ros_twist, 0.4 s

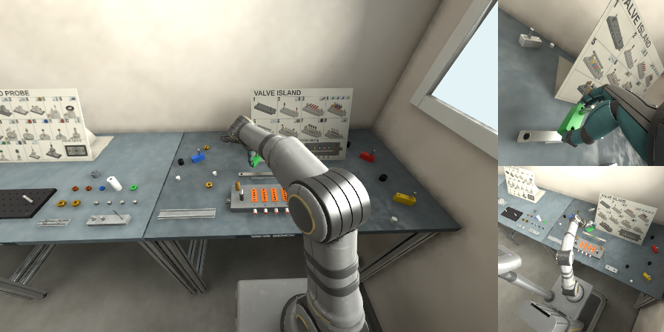R 546 115 87, 0 0 -100, 83 -55 0, 51, tips 13 7 105, 18 70 105, 3 71 105. Base. Camera 22 156 551, 72 -2 -69, -3 -100 0

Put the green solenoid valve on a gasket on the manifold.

twist: {linear: {x: 0.000, y: 0.000, z: 0.000}, angular: {x: 0.00, y: 0.00, z: 0.00}}
gripper: {position: 0.037}
thumb: {thumb_x: 0.000, thumb_y: 0.000, thumb_z: 0.000}
index: {index_x: 0.000, index_y: 0.000, index_z: 0.000}
middle: {middle_x: 0.000, middle_y: 0.000, middle_z: 0.000}
cmd_vel: {linear: {x: -0.015, y: -0.022}, angular: {z: 0.000}}
